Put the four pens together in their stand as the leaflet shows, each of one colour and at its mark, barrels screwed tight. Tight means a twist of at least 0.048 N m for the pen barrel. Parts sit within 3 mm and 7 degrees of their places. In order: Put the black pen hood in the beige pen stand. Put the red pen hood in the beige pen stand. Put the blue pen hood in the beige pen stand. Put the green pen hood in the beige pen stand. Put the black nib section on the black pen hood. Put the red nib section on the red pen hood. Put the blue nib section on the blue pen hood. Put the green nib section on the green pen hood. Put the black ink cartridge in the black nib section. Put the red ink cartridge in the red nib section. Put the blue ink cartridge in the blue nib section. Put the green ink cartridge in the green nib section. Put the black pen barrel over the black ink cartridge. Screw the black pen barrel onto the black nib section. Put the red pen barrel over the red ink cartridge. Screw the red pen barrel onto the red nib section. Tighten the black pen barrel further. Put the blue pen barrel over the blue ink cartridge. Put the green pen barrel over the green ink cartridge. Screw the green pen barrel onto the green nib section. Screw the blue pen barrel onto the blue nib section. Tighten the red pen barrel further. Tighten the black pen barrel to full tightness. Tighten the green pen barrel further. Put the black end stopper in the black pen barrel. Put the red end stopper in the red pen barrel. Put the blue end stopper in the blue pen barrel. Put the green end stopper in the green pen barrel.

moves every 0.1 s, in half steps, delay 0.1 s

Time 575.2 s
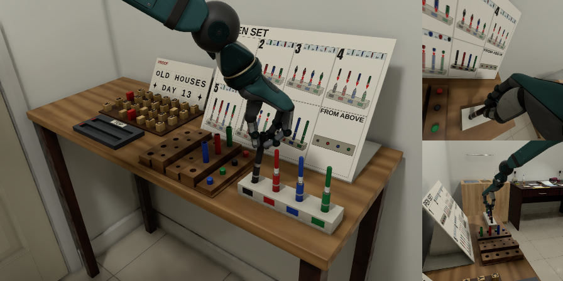C529 R521582399485599503599515508003t513533625i523551624m505552623e425484380

hold
Rt505523492i498493497
hold
hold
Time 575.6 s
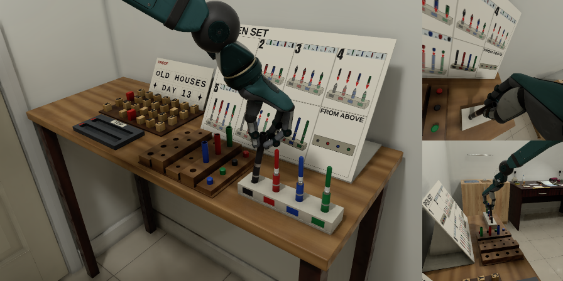C529 R521582399485599503599515508003t513533625i523551624m505552623e425484380

hold
hold
hold
hold
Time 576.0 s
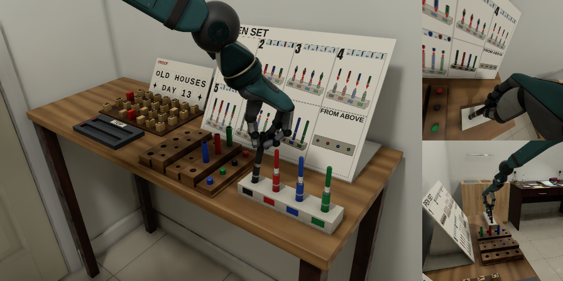C529 R521582399485599503599515508003t513533625i523551624m505552623e425484380

hold
hold
hold
hold
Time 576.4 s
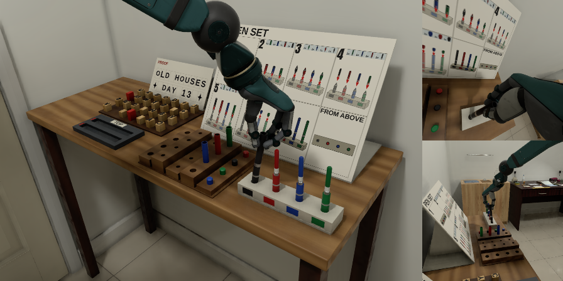C529 R521582399485599503599515508003t513533625i523551624m505552623e425484380

hold
hold
hold
hold
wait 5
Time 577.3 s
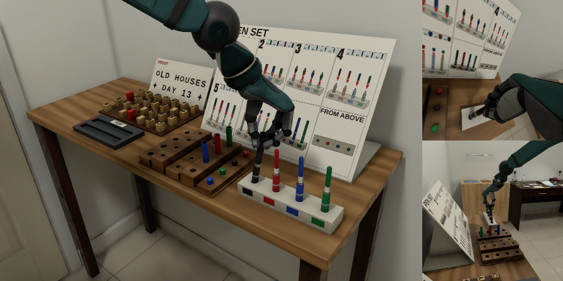C529 R521582399485599503599515508003t513533625i523551624m505552623e425484380

hold
hold
hold
hold
hold
hold
Rt503523493i498492497
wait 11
R501506493504506498500
R499506489506510495500
R498506487505512493500
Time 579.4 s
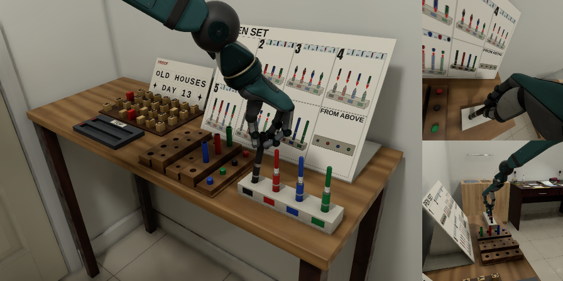C529 R521582399485599504599515506003t513533625i523551624m505552623e424483380

R497504486507512492500t503522492i498491495
R497506486508512494500
R495506485508512494500
R494504483508512494500
